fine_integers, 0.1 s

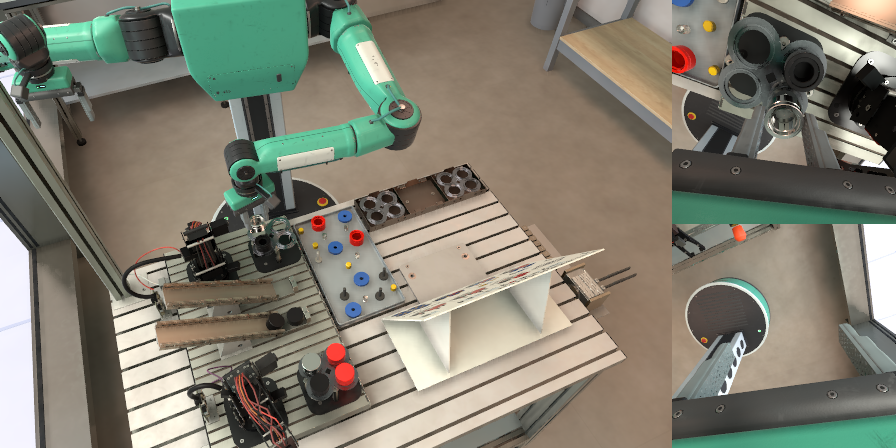R 295 -450 1168, -1 -1 -100, 0 -100 1, 110. L 514 -56 948, -1 1 -100, 38 -93 -1, 39. Base. Camera 1332 -14 1926, -61 12 -78, 21 98 -1
29451,-44995,116825,31343,-2,-174,11000,51418,-5574,94803,-30716,-6054,53,3864,0,0,0

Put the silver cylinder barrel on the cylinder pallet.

29467,-44916,116852,31342,2,-178,11000,51355,-5763,93210,-30769,-6065,24,2798,-1,-3,-7
